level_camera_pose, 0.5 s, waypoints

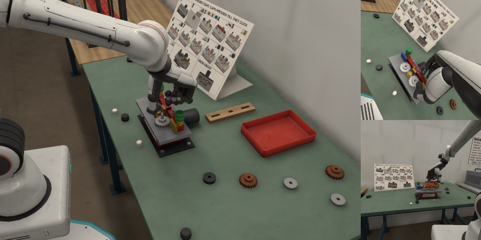R -49 626 812, -15 99 -5, 61 13 78, 13, tips 25 42 155, 24 91 157, 9 62 105, -14 57 94, -30 55 84. Base. Camera 755, 0 64 77, 100 0 0
R488657453485599495561513578013t500500500i500500500m500500500r500500500l500500500 B500500500

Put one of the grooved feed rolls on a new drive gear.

R505650439490599498569508572026t499491500i499510500r500500499
